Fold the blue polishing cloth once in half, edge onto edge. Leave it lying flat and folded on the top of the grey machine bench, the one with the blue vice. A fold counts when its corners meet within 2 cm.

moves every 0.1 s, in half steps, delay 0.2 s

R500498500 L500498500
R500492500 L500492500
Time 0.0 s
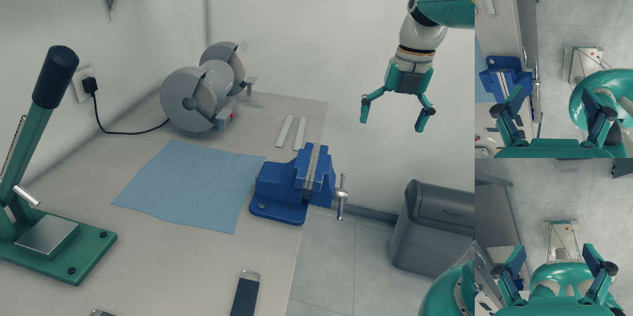C534 R673585425500600500595500468096e698532358 L581576395500600500595500468096e582512324

R500478500e500482500 L499478498e500482500
R499462498e500462500 L499462498e500464500
R501450497e500454500 L501450497e500454500
R501446497e500456500 L502446499e500458500
R500450500e500458500 L500450500e500458500
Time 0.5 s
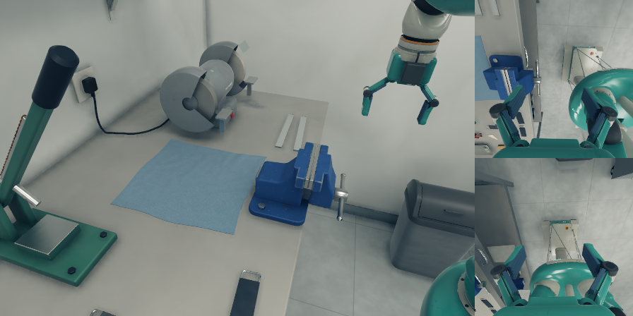C534 R673581425500600500595500468096e698528358 L581571395500600500595500468096e582509323

R500456500e500458500 L500458500e500458500
R500466500e501458502 L499466498e501458502
R500480500e503470501 Le501470502
L500494500
L500498500
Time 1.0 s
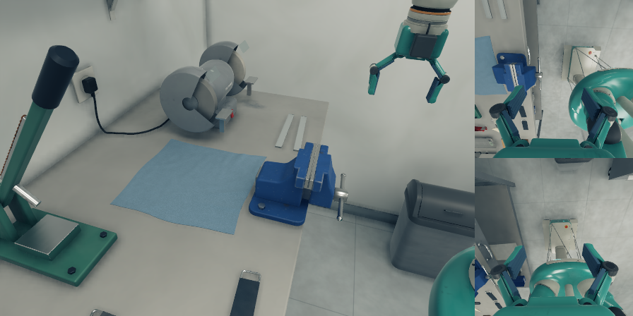C534 R673569425500600500595500468096e698517358 L581560395500600500595500468096e582497323

hold
hold
L483496497500492500500
L465498494500482500500
L451500492500472500500
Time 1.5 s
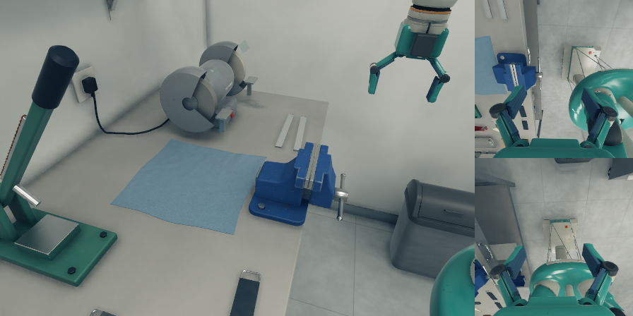C534 R673569425500600500595500468096e698515358 L581559395500600500595500468096e582496324

L443500490500466500500
L437498492500464500500
L434498491501464502500
L432500492501464502500
L434500491498462501500
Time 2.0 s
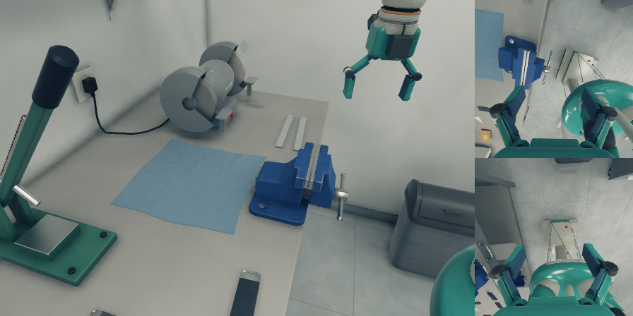C534 R673568425500600500595500468096e698515358 L566560394501600500600499496096e586494324

L433500490498462501500
L434500491499462503500
L432500492501462502500
L433500490500464500500
L433500490498464501500
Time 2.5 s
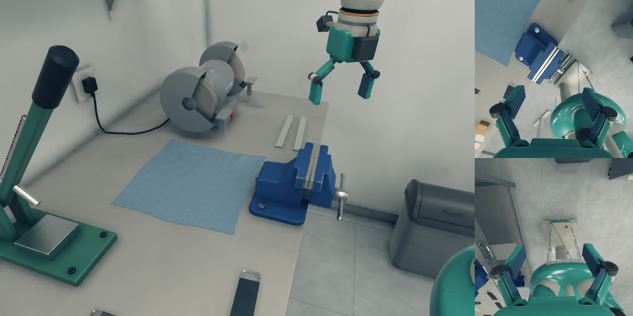C534 R673569425500600500595500468096e698515358 L550560392500600500596500528096e587494331

L434500491499464503500
L434500491501462502500
L434500491501462502500
L434500491498464501500
L434500491498464501500
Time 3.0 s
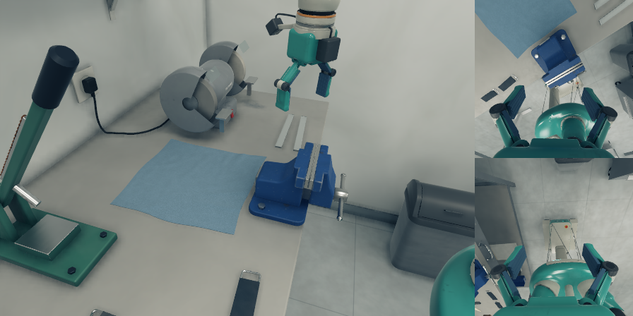C534 R673568425500600500595500468096e698515358 L530561389501600501579499562096e582496339

L437500492500466500500
L444500492501468502500
L454500492499474503500
L468498495498482501500
L482498498500490500500
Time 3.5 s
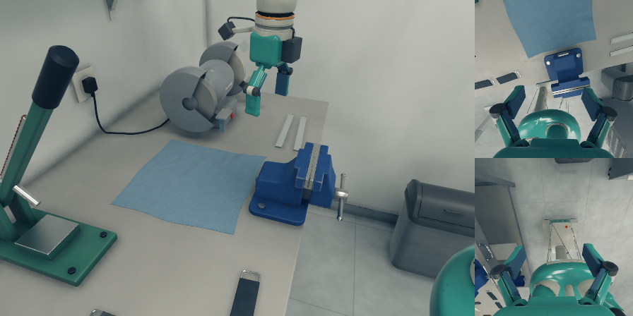C534 R673568425500600500595500468096e698515358 L515561388501600500557499582096e573501346

hold
hold
hold
hold
hold
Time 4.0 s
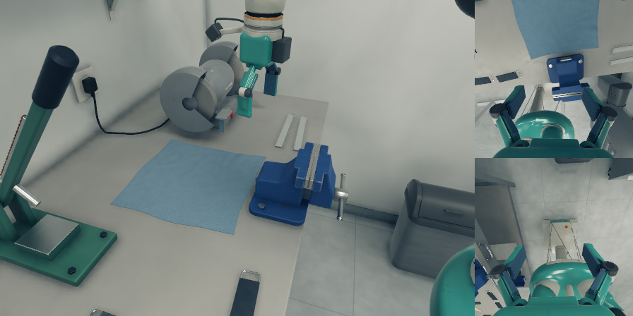C534 R673568425500600500595500468096e698515358 L511561387500600500550500587096e570503348

L500496500
hold
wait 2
L482510498501498502496
L460524498502496503489
L438538498502494506500
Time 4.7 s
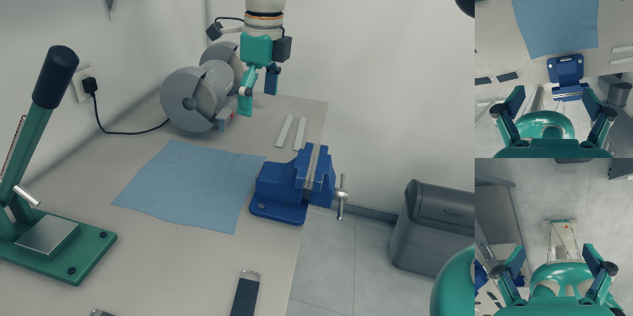C534 R673568425500600500595500468096e698515358 L511561387500600500550500587096e570503348

L427546498502492506484
L421550497503492508500
L420552498504490509492
L418554497504490509500
L417554498503490508490
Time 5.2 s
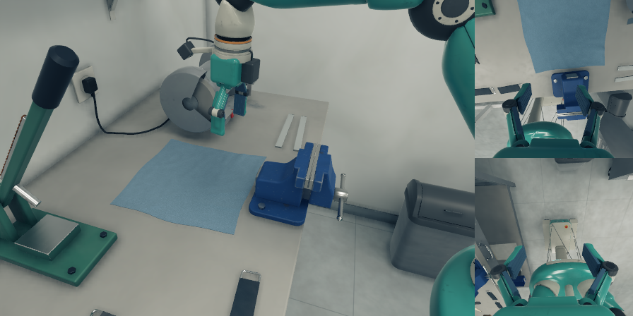C534 R673568425500600500595500468096e698515358 L495572387496600502545500589078e560510352

L420556498504492507500
L422560499504492507492
L428566497503494508500
L437572499502496506494
L448572498
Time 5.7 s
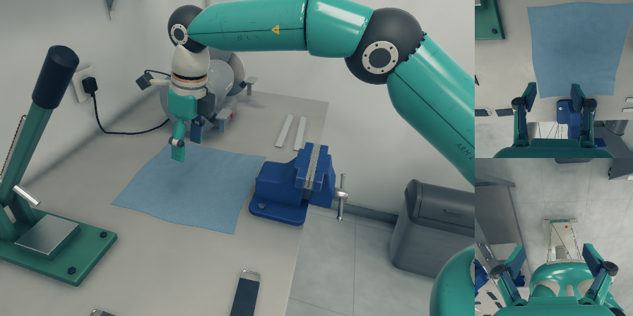C534 R673568425500600500595500468096e698515358 L473587387490599505537500593058e545527356

L458568499501500502497
L468554499
L478540500
L487520499
hold
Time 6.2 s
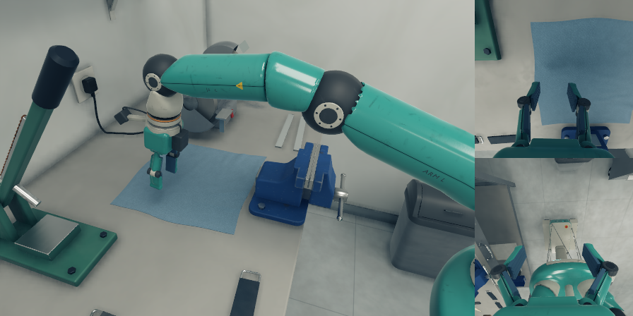C534 R673568425500600500595500468096e698515358 L461606387488599505536499593050e535547358

hold
hold
L500516500
L500536500
L498542501
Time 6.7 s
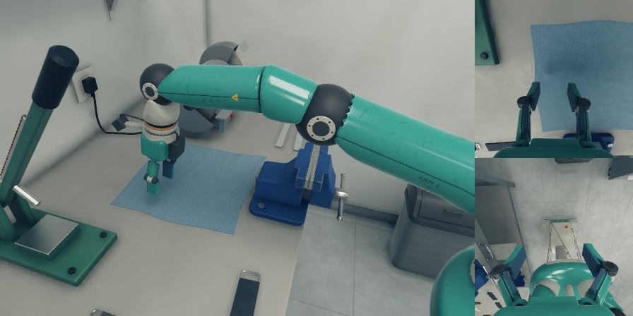C534 R673568425500600500595500468096e698515358 L459609387487599505536500593050e534551358

L497536499
L500532500
L502528499
L500522500
L499520498
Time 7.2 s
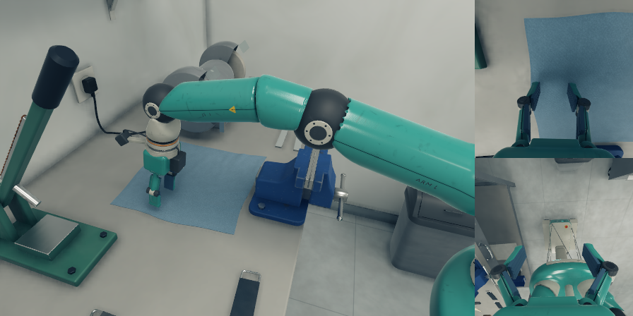C534 R673568425500600500595500468096e698515358 L459618387487599505536500593050e533553359

L499512498
hold
hold
L488504479501500502500
L476500461501500504500
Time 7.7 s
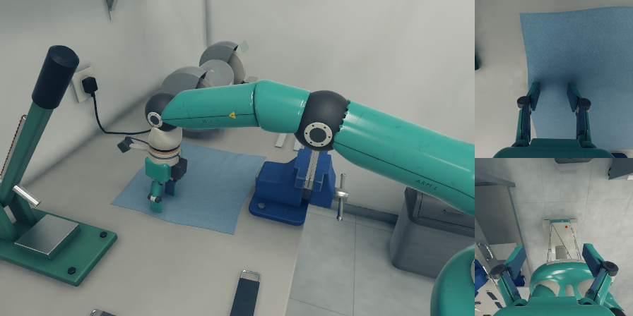C534 R673568425500600500595500468096e698515358 L459622387487599505536500593050e533554359

L467500447502498506500
L467500447504500507500
L473500453502500506500
L477498462501500504500
L488478479
